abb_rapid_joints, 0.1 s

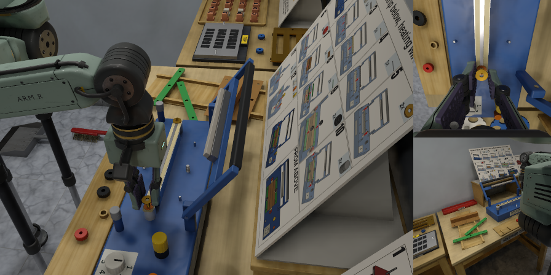R joints 93 103 -80 96 104 -99 -84, 599 -352 120, 0 0 -100, 100 -1 0, 17. Torso joints 600. Base. Camera 793 -822 660, -13 76 -64, 99 14 -4
MoveAbsJ [93.0,102.6,-79.7,96.2,103.9,-98.6,-84.0], vmax, fine, tool0;
g_MoveTo 17.4;
Set_torso [600.1];
Set_base [0.0,0.0,0.0];

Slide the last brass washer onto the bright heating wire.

MoveAbsJ [93.0,102.5,-79.9,96.1,103.8,-98.5,-84.1], vmax, fine, tool0;
g_MoveTo 13.6;
Set_base [0.0,-0.1,0.0];
